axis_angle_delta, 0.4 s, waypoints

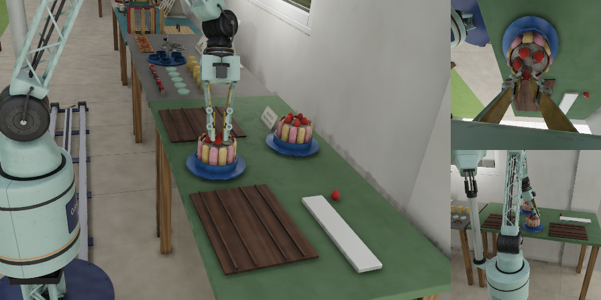R 605 16 137, 1 -43 -90, 100 3 0, 25. Base. Camera 478 -1209 743, 11 87 -47, 99 -9 7

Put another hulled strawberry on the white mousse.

position: 0.0 0.0 -0.2; rotation: 0.99 -0.16 -0.05 0.4; gripper: 2.3
base: 0.0 0.0 0.0
